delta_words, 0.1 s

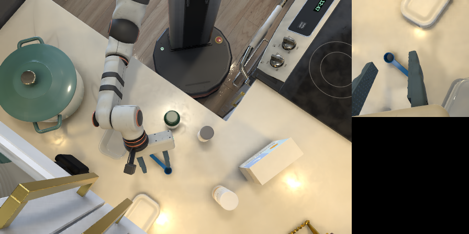R -91 846 -23, 15 77 -62, -97 0 -24, 62. Camera 936, 0 99 16, 100 0 0

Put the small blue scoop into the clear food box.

R right 3 down 3 tipaway 0
